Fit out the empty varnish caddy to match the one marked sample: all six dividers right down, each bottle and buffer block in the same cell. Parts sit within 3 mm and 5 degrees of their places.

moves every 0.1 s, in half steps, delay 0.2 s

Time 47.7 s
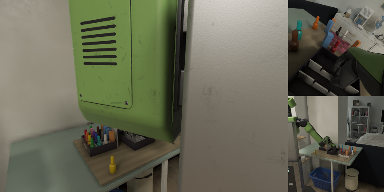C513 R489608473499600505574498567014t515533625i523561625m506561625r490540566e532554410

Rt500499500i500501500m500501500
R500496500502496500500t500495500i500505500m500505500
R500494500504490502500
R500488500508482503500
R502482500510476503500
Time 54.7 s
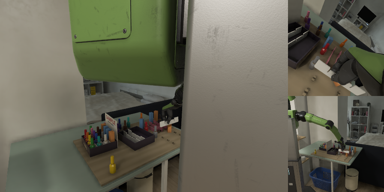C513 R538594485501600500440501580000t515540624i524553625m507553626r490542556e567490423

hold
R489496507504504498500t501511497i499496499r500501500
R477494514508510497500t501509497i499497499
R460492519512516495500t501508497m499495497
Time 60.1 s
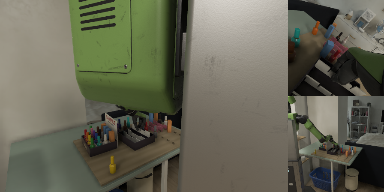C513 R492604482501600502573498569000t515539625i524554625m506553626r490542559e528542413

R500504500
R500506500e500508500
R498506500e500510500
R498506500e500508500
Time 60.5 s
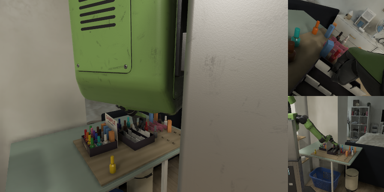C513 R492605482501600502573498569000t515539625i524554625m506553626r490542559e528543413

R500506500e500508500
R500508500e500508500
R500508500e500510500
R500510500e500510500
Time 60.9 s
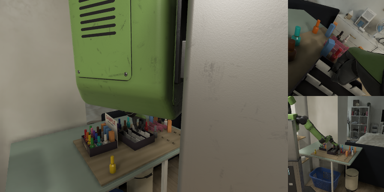C513 R492607482501600502573498569000t515539625i524554625m506553626r490542559e528545413

R500510498e500510500
R500508498e500510500
R500508500e500508500
R500508500e500508500
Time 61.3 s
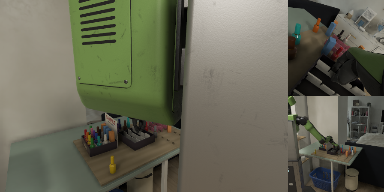C513 R492609482501600502573498569000t515539625i524554625m506553626r490542559e528547413

R498508500e500508500
R500506500e500508500
R500504500
R500504500
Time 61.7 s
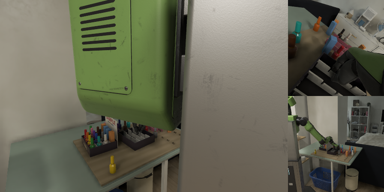C513 R492610482501600502573498569000t515539625i524554625m506553626r490542559e528549413

hold
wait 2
Rt500504499i500498500m500499500
Rt500501500i500499500
Rt500499500i500501500m500501500
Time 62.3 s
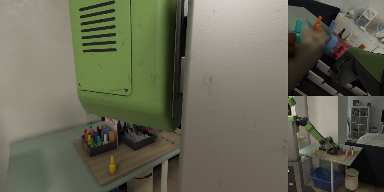C513 R492611482501600502573498569000t515539625i524554625m506553626r490542559e527549413

Rt500497500i500503500m500503500
Rt500496500i500504500m500504500
Rt500495500i500506500m500507500r500500501
Ri500504500m500508500r500499504
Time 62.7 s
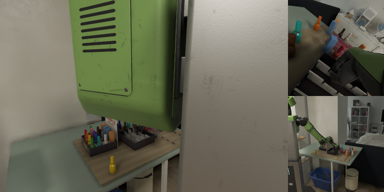C513 R492611482501600502573498569005t515536625i524557625m506554625r490542559e527549413

Rm500508500r500499505
Rm500509501r500499505
Rm500509502r500499504
Rm500510503
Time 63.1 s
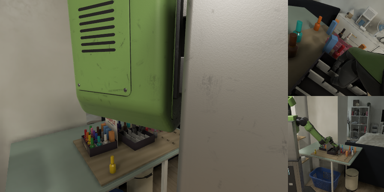C513 R492611481501600502573498569011t515533625i524560625m506556623r490541563e527549413

hold
Rm501510503
Rm501510503
Rm501510504
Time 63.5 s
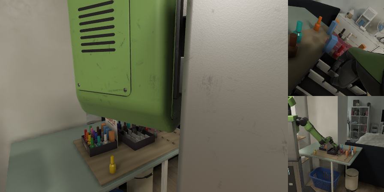C513 R492611481501600502573498569012t515533625i524560625m506558624r490540566e528549413

R504500502m501510504
R502490504e500488500
R502472504m500508502e498472502
R502458502e500460502
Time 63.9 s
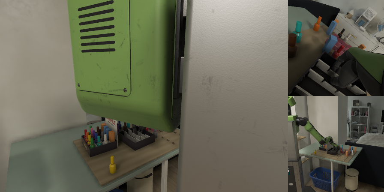C513 R492609481501600502573498569015t515533625i524560625m507564627r490540566e528548413

R500452500m500501500e502456500
R500456498m500494498e500456500
R500470500m500493498e498464498
R500488500
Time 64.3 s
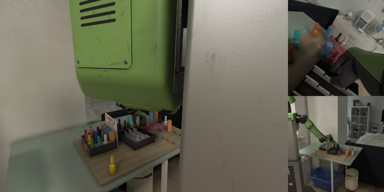C513 R492600482501600502573498568016t515533625i524560625m507567627r490540566e528539413

Rm500497499
hold
hold
hold
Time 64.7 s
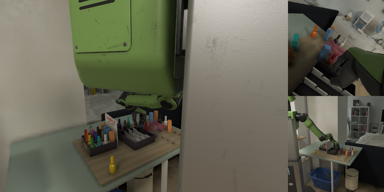C513 R492598482501600502573498569014t515532625i524560625m507561625r490540566e528537413

R498488500500502498500t500493499i500508500m500508500
R500476500500504498500t500491499i500509500m500509500
R500476500500504496500t500492500i500508500
R498480500t500496500
R498488500500502498500
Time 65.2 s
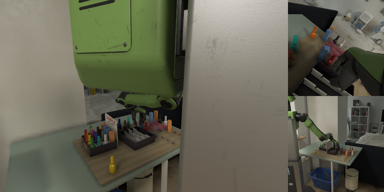C513 R492595482503600502574497567029t515525624i524569625m507569625r490540566e528536414

R500496500
hold
hold
B500500495
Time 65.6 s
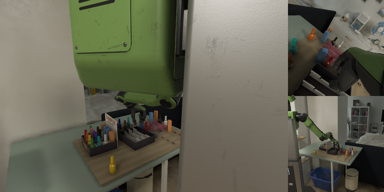C513 R492593482503600502575496566031t515524624i524570625m507570625r490540566e527536414

B500500481
R502500500 B500500464
B500500456
B500500461
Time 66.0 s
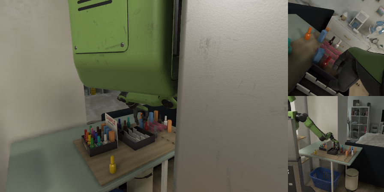C513 R504593482504600502579496561031t515524624i524570625m507570625r490540566e533536413

B500500476
hold
R494498499
hold
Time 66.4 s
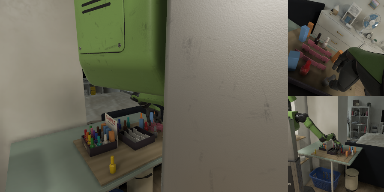C513 R515593482504600502583496556031t515524624i524570625m507570625r490540566e540536411

hold
hold
R495498510500494500500
R488498521498486500500
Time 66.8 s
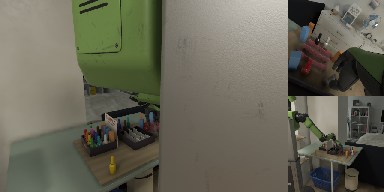C513 R514593482504600502583496556031t515524624i524570625m507570625r490540566e540536411

R483498535498478502500
R478498544498472502500
R476498548498468502500
R476498548500468502500
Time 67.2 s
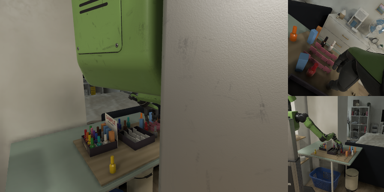C513 R510593491503600500571498570031t515524624i524570625m507570625r490540566e537534413

R478498540502472500500
R481498530502476500500
R486498521502482500500
R493500513500490500500
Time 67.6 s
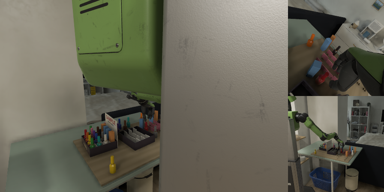C513 R506593498503600501557498582031t515524624i524570625m507570625r490540566e533533416

R497500508500496500500
hold
hold
hold
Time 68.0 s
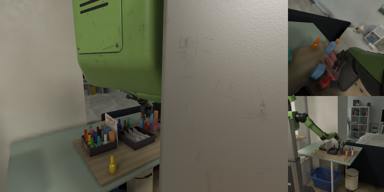C513 R505593500503600501553498585031t515524624i524570625m507570625r490540566e532533417

R502510498500498500500t500503500i500498500m499499500
R504520500t501507499i500496499m499497499r500500498
R502526500498500502500t500502500i500499500m500499500r500500501
R500524500498500502500t500499500r500500501
R500520498500498502500r500500501
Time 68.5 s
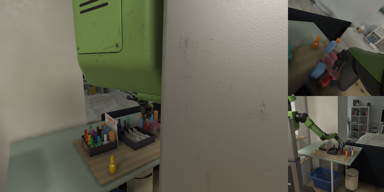C513 R505596500502600501552498586025t515528624i524567625m506568625r490540565e531533417

R498516500500498502500t500502500i500496500m500497500
R500512498t500511500i500488500m500489500
R500508500t500509500i500491500m500491500
R500504500t500504499i499498499m500498499r500500499
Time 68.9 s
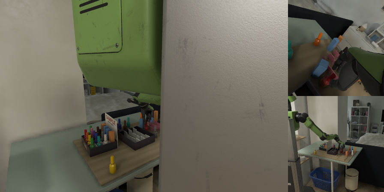C513 R505600500501600499551500586021t515529624i524564626m506565625r490540566e530534416

Rt500499500i500497500m500498500r500501500
R500500500502500500500t500501500i500497500
Rt501506499i500495499m500496499r500500499
R500500500500500500500t501511497i499494498m499495498r500500497
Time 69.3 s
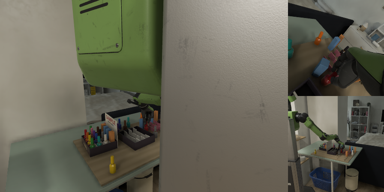C513 R505601500500600500551500586011t515533624i524558626m507559625r490541566e530534416

Rt501507498i499496499m500498499
Ri499495499m500498500r500500497
Rr500500497
R500498498i499494498
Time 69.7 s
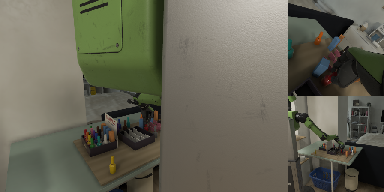C513 R505601500500600500551500586007t515536624i524558626m506557624r490541563e530534416

R500488498504500500500t501506498m500498499r500500497
R500474496506500501500
R501456488508500499500t501507498r500501497
R500442480510500497500
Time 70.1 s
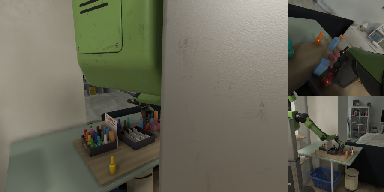C513 R505599500500600502551499586007t515535624i524557626m506556624r490541560e533534416

R499438466508498495500
R499442448505498492500t502509498m500497499r500501498
R502456428501500492500t502510498i498494498
R506474412497502492500t502510497i498493498r500501499
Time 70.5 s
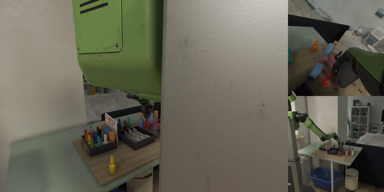C513 R506585493504600509550491586007t515535624i524557626m507556624r490542557e544533413

R510490409493502491500
R512504415493504493500
R510518435494508499500m499496498
R506526458495510506500
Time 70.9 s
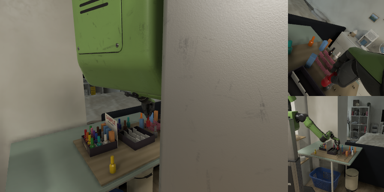C513 R508581476509599506550490586006t515536624i524557626m507556624r490543556e553533407

R502528478497510508500t501508498m499497499
R499524494499506506500t501506499i499494498m500499500
R498514498500504504500
Rt502507498i499495498
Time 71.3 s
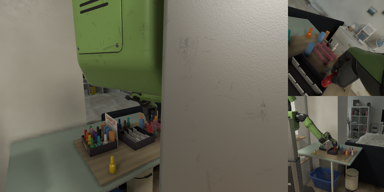C513 R509587468505600504556494582006t514535624i524557626m506556624r490543556e554535403

R500500500
Rt501506498r500500501
Rt501505498i499495498
Rt501506498
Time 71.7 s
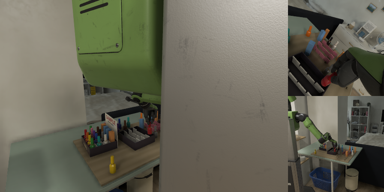C513 R509588468504600504557494582007t515535624i524557626m506556625r490543556e554535403

R500500500t501507498m500498499
R500504502500498500500
R502510504500496500500
R502516502498496500500
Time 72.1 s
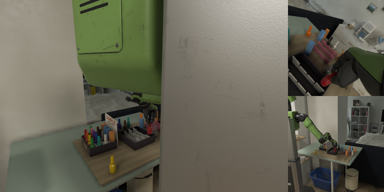C513 R509588468504600504557494582007t514535624i524557625m506556624r490543557e554535403

R502520500498494502500
R500522500500492502500
R502522498500494502500
R502520500500494502500
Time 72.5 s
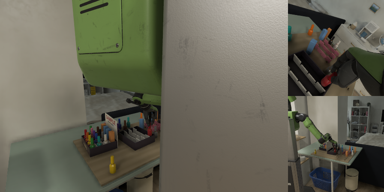C513 R509592468503600503553496585007t514535624i524557625m506556624r490543557e555535402

R502520500500494502500
R500518500500494502500
R500512500
R500506500
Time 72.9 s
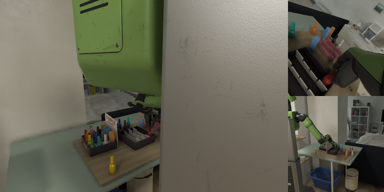C513 R510597469502600503549497587007t514535624i524557625m506556624r490543557e555536400

R500502500500500500500
hold
hold
R498500498500496500500
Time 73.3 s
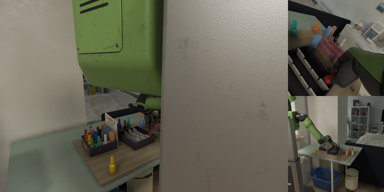C513 R510598469501600502549497587007t514535624i524557625m506556624r490543557e555536400

R498502498500494500500
hold
hold
R500502500500498500500
R500504500500496500500
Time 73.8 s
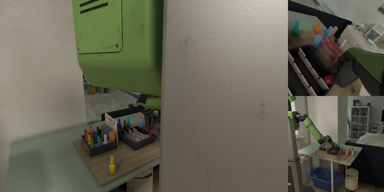C513 R510598468501600502547497588007t514535624i524557625m506556624r490543557e556536400

hold
Rt502508498m500498499r500500499
Rt502509497i499494498m500497498
Rt502510497
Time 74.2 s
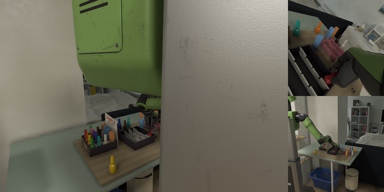C513 R510598468501600503545497589006t514535624i524557625m506556624r490543556e556536400

R500500500
hold
Ri498493498
hold
hold
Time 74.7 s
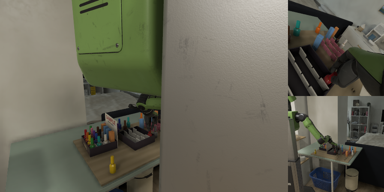C513 R510598468501600503545497589006t515536624i524557625m506556624r490543556e556536400

R500500500
hold
hold
hold
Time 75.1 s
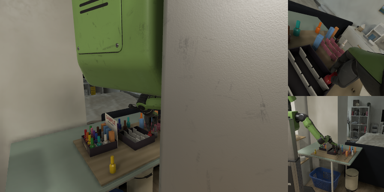C513 R510598468501600503545497589008t514534624i524558626m506556624r490543556e556536400

Rt501504499i499497499m500498500
Rt500499500i500501500m500501500
Rt500498500i500502500m500502500
Rt500497500i500503500m500503500
Rt500496500i500504500m500504500
Rt500495500i500507500m500506500r500499503
Rm500506501r500498506
Rt501498500i500503500r500497507
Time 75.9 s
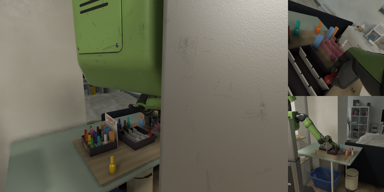C513 R510598468501600502545497589016t514531624i524562626m506560624r490543556e556536400

Rr500499506
Rr500500504
R500494500498502498500m500501500r500500503
R500488500497506494500
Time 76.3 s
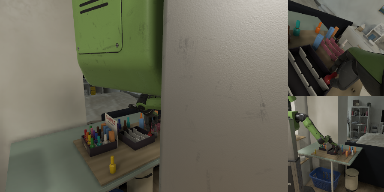C513 R510598468501600502545497589022t515529624i524565626m506564625r490540564e556536400

R497476508497510492500
R496466522499512492500t500499500
R496456542503514494500
R499446562507516495500
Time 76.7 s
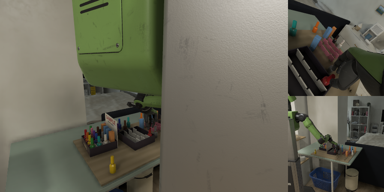C513 R509593471507600500551496586022t515528624i524565626m506565625r490540566e552536403

R503444577506518497500
R513450585506522499500
R520464588504528500500
R525478583500530502500
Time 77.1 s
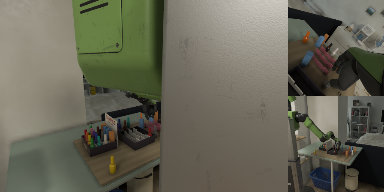C513 R511581489509599504565491576023t515528624i524565626m506565625r490540566e544532413

R524490566498528504500
R522496550497524506500
R515498533499518506500
R508498519500510504500
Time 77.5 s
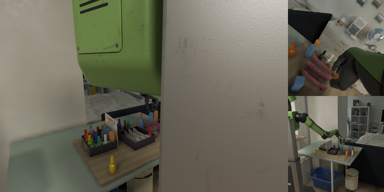C513 R515579502507600500578495563023t515528624i524565626m506565625r490540566e532527423

R505500508500506502500
hold
hold
hold
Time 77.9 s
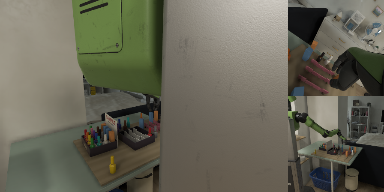C513 R516579505504600499581497558023t515528624i524565626m506565625r490540566e529525425

R500504500
R500516500e500516500
R500532500e500534500
R500544500e500544500
R500552500e498546498
